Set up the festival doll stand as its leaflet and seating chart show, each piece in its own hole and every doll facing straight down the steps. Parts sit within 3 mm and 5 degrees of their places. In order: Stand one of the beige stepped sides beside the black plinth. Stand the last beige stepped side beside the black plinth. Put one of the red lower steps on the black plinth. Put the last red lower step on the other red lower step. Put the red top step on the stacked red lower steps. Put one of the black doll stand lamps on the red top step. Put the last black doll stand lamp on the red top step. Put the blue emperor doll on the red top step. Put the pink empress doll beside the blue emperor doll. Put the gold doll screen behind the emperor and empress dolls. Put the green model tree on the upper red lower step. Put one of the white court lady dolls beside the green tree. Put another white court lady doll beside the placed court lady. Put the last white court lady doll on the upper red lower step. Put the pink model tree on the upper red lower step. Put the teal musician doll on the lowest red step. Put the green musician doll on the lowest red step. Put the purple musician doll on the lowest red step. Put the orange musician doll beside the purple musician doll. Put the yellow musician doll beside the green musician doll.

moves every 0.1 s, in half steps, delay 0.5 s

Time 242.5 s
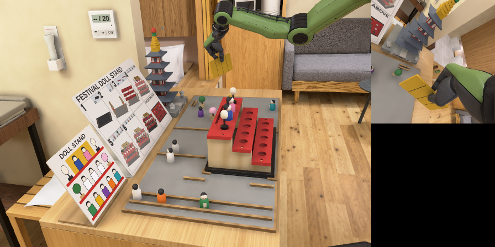C526 R535591586539591517433515573000t515537624i516554626m506545565r490542557e604563555

hold
Rt502507498
hold
R498500499
hold
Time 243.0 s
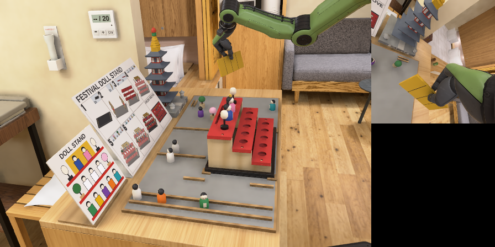C526 R541591584542589515439516577000t515537624i516554626m506545565r490542557e606564556

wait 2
B499500504
B497500513
B493500528
R499498497 B490500542
R501498496 B486499554
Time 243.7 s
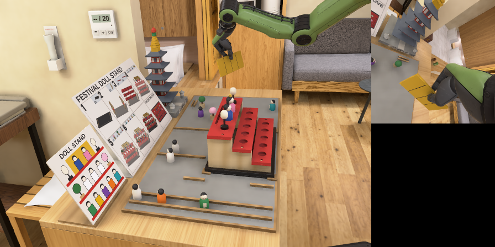C526 R541591584542589515438517577000t515537624i516554626m506545565r490542557e606564556

R501498496 B484499563
B482499571
R501500498500498500500 B481499576
B480499579
B480499578
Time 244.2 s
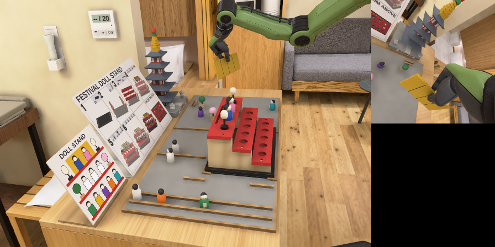C526 R535591575541589517433517573000t515537624i516554626m506545565r490542557e602564551

B481499576
B483499570
B485499562
B487499551
B490499539
